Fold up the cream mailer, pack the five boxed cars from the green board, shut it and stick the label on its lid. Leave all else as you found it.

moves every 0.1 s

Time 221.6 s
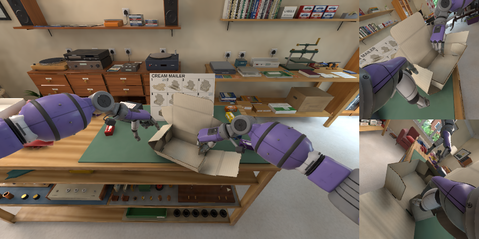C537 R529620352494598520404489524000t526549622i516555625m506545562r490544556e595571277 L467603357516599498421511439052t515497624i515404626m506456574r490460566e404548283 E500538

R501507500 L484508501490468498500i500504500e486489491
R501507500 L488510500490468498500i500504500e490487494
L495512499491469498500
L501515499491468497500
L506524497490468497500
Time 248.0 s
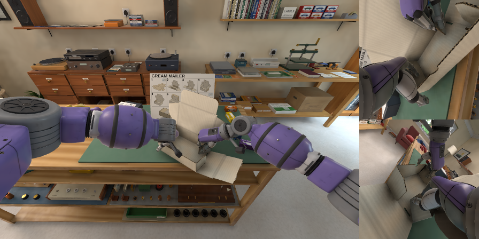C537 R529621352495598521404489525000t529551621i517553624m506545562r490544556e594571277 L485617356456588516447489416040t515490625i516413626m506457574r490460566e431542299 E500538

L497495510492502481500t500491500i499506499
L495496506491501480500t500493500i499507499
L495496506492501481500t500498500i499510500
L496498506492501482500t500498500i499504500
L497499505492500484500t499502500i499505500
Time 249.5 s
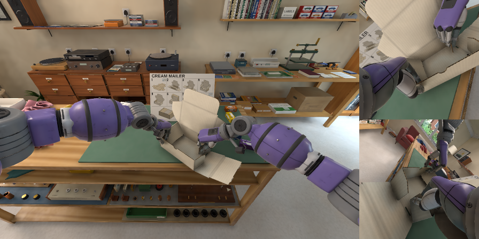C537 R529621352495598521404489525000t529551620i517553624m506545562r490544556e594571277 L484615359495600499441497419000t515464622i517446622m506456566r490459558e418544293 E500538

Lt500501501i499494502m500499499r500499499
Lt500502501i499494503m500500501r500500501
Li499494503m500500503r500501503
Lt500501501i499495502m500500503r500501504
Lm500500503
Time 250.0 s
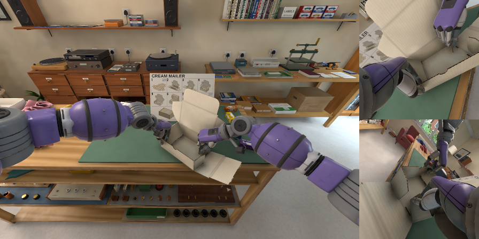C537 R529621352495598521404490525000t529551620i517553624m506545562r490544556e594571277 L484615359495600499441497419003t515467624i516443624m507456568r490459561e418544294 E500538

Lm500500503r500500502
Lt500499500m500500503r500500502
hold
Lm500500502r500500502
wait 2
L499502503500501500500
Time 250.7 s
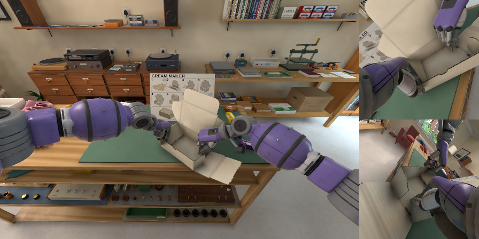C537 R529621352495598521404490525000t529551620i517553624m506545562r490544556e594571277 L484615359495600499441497419003t515467624i516443624m507456572r490459564e418544294 E500538

L497502505500503499500
L496502505501504499500
L496502506501504500500
L496502506501504500500
L496502506501503499500
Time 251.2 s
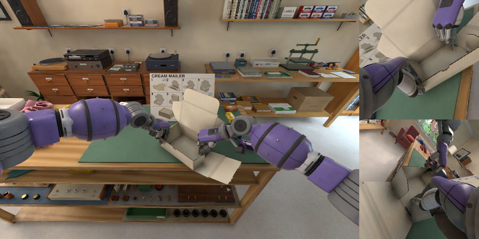C537 R529621352495598521404489525000t529551620i517553624m506545562r490544556e594571277 L483616361496600501435498424003t515467624i516442624m507456572r490459564e418544293 E500538

L497501505500502499500e500498500
L498501503500501500500
hold
hold
L498500503
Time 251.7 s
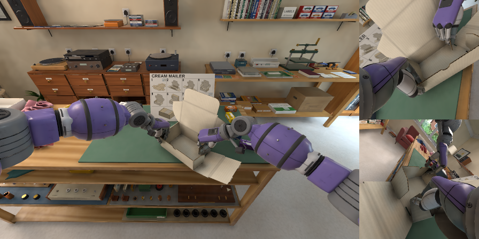C537 R529621352495598521404489525000t529551620i517553624m506545562r490544556e594571277 L482616361496600501434499425004t515467624i516442624m507456572r490459564e418544293 E500538

L497499503499500499500
Rt492529482 L496499504
L496499505t500503500i499496501
L496500505t500513500i499485501
L496500504
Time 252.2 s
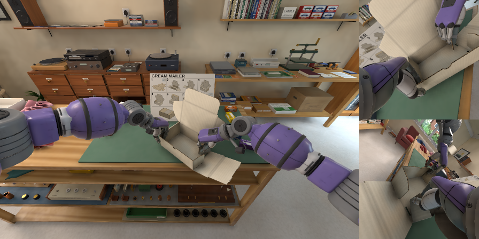C537 R529621352494598521404489525000t529552621i517553624m506545562r490544556e594571277 L481616362497600500434498425014t515474625i516435625m507456572r490459564e418544293 E500538

Lt500502500i499495501m500500502r500501502
Lt500502500i498494500
Lt500504500i498491500
Li498490500
Li498491500
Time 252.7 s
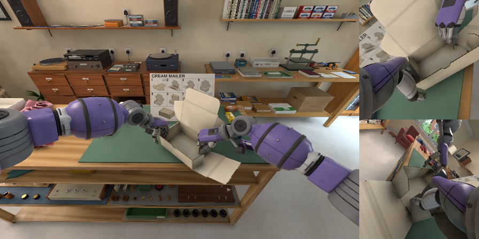C537 R529621352495598521404489525000t529552621i517553624m506545562r490544556e595571277 L481616363497600500434498425025t515481624i515426625m507456574r490460566e418544293 E500538

Li498492500
L499501503499500499500
L498501504498500498500i499495500
L498502504497499497500
L498503504498499497500i499497500
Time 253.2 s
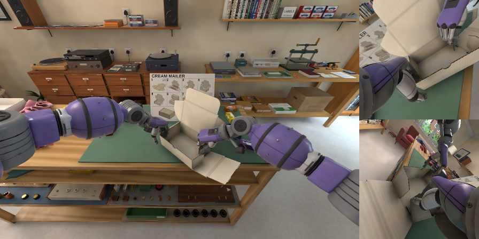C537 R529621352495598521404489525000t529552621i517553624m506545562r490544556e594571277 L481616363501600497434498425027t515482624i515423625m507456574r490460566e418545293 E500538

L498505503
L497506503499499499500
L497507503i499498500
Rt491528481 L498508502m499500500
L498510502i498498500
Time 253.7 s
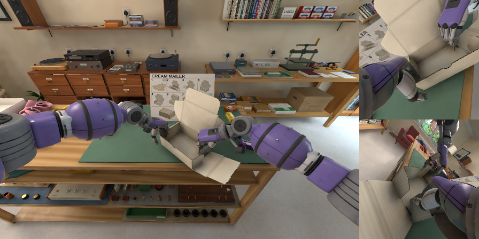C537 R529621353495598521404489525000t529552621i517553624m506545562r490544556e594571278 L481617364503600498434500425027t515482624i516424625m506456573r490460566e418546293 E500538

L497511502i498498500m499500501
L497512501m500500502
hold
Li497498500
hold
hold
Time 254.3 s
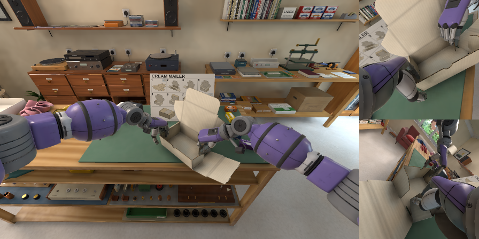C537 R529621353495598521404490525000t529551620i517553624m506545562r490544556e594571278 L481617364503600499434502425026t515482624i516425625m506457573r490460566e418547293 E500538

Lt501488500m500499503
Lt502477499
Lt502478499
hold
Lt501493499
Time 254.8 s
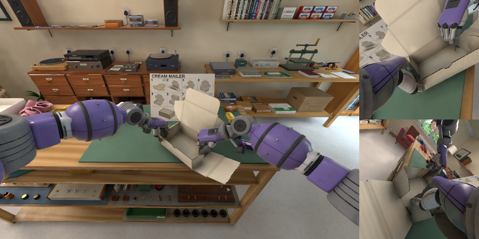C537 R529621353495598521404490525000t529551620i517553624m506545562r490544556e594571278 L481617364503600499434501425005t517461624i516425625m506457573r490460566e418547293 E500538

L497512501497499502500t501491497
Lt501488495
Lt501486493
Lt500486493
Lt500485493
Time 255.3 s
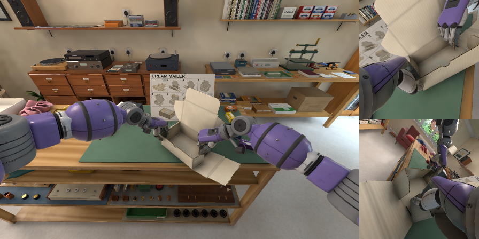C537 R529621353495598521404490525000t529551620i517553624m506545562r490544556e594571278 L481617364503600499434501425000t517456622i516424625m506457574r490460566e418547293 E500538

hold
hold
hold
hold
L498513501
Ri509461473 L498514501
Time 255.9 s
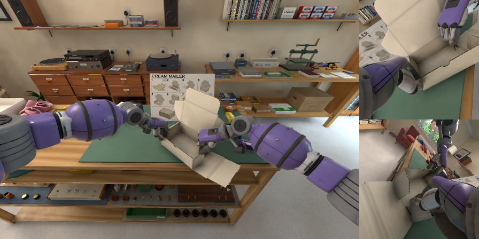C537 R529621353495598521404490525000t529551620i517553624m506545562r490544556e594571278 L481617364503600499434501425000t517455622i516424625m506457574r490460566e418547293 E500538

L498515501
hold
L498516501
hold
hold
Lt498501501i498499500
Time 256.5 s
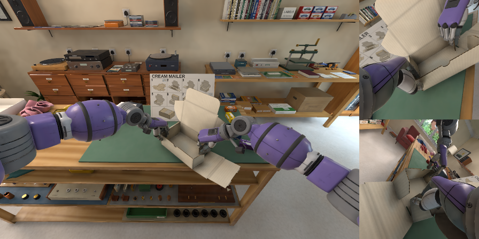C537 R530621353495598521404490525000t529551620i517553624m506545562r490544556e594571278 L481617364503600500434502425000t517455622i516424625m506457573r490460566e418547293 E500538

Lt499501500i499499500m500500501
Lt500499500i500499500
Lt501499499i500498500m500499501
Lt500500499i499496500m500499501
Rt490528482 Lt500501499i499495500
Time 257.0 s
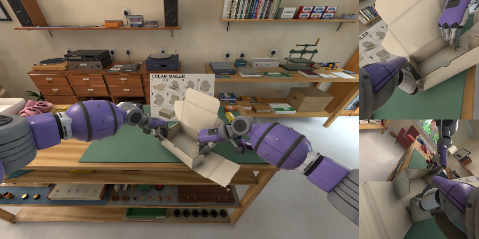C537 R529621353495598521404490525000t529551620i517553624m506545562r490544556e594571278 L481617365504600500434502425002t517458623i517425625m506457572r490460566e418547293 E500538

L497515500t500503500i499493500
Lt499519501i498485500m500499502
Lt499525502i498483500
Lt499520501i498483499m500499503
Li497487498
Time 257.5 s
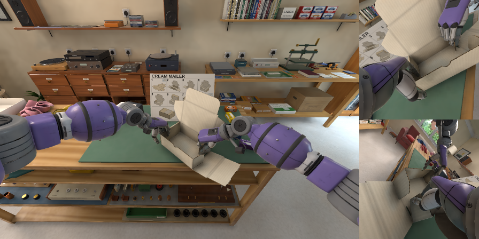C537 R529621353495598521404490525000t529551620i517553624m506545562r490544556e594571278 L481617364503600500434502425031t516481624i517414626m506457573r490460566e418547293 E500538

Li497489498
Lt500502500i496491498m499499504
Li496493498
hold
Li495494498
Lm500499504
Li494495499
hold
Li494495499
Li494496498
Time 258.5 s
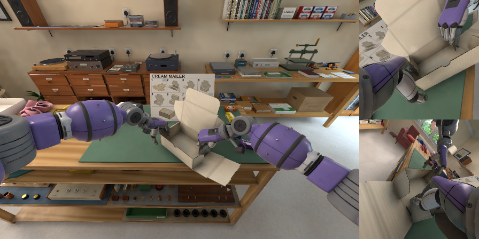C537 R529621353495598521404490525000t529551620i517553624m506545562r490544556e594571278 L481617364503600500434502425036t515485624i516410626m506457573r490460566e418547293 E500538

Li493496498m500498504
hold
Li493497499m499498505
Lm499498505
Li493498499
hold
Li492498499
Li492499499
hold
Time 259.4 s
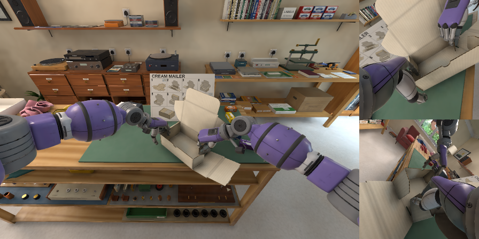C537 R529621353495598521404490525000t529551620i517553624m506545562r490544556e594571278 L481617364504600499434502425036t515485624i516411626m506457573r490460566e418547293 E500538

Lm499498506
Li492500498
hold
Li491500498
Li491501498m499497506
Li491501499
hold
Li491502499
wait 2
Li491502498
Li490503498
hold
Li490503499
Lm499496506
